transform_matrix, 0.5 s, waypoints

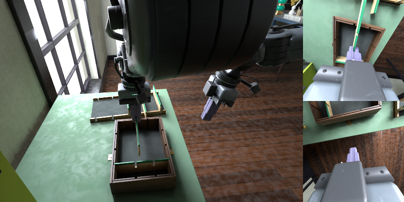R 125 29 148, 0 26 -97, 100 0 0, 0. L 173 255 125, 0 0 -100, 2 -100 0, 4. Camera -300 254 518, 82 -9 -57, -11 -99 0
right matrix: -0.002 1.000 -0.004 0.125 0.967 0.003 0.256 0.029 0.256 -0.003 -0.967 0.148; gripper: 0.000
left matrix: 1.000 0.023 0.003 0.173 0.023 -1.000 0.001 0.255 0.003 -0.001 -1.000 0.125; gripper: 0.004

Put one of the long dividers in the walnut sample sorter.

right matrix: 0.000 1.000 -0.003 0.125 0.967 0.001 0.255 0.029 0.255 -0.003 -0.967 0.148
left matrix: 1.000 0.001 -0.003 0.120 0.001 -1.000 0.000 0.212 -0.003 0.000 -1.000 0.111; gripper: 0.000
